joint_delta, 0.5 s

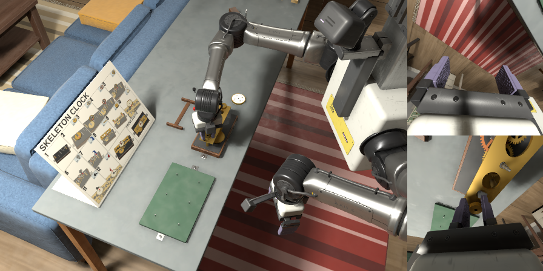R joints 91 32 -98 103 -91 83 -27, 508 -109 890, 0 0 -100, -99 -14 0, 25. L joints -16 129 26 125 125 -73 45, 377 311 1086, 0 0 -100, 0 -100 0, 94. Torso joints 406. Base. Camera 628 693 1946, -8 -60 -80, -99 13 0

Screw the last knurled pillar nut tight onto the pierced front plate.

R499503497511498495879492 L499500499502498502501500 T501
